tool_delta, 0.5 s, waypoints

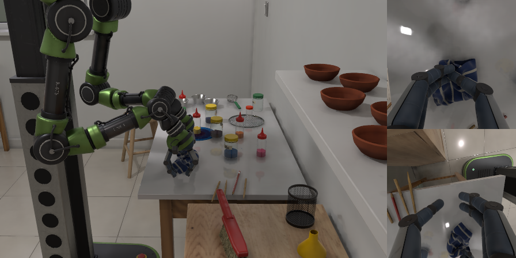R -49 648 1231, 0 100 0, -99 0 10, 28, tips 0 -23 145, 12 22 147, -12 22 147. L -48 691 1499, 0 100 1, 99 0 14, 0, tips 0 2 141, 12 -3 143, -12 -7 145. Base. Camera 728, 0 37 93, 100 1 0

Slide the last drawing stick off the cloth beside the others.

R496502501500500500501t500500500i500500500m500500500 L501500505t500488494i500509496m500515493 B500500500
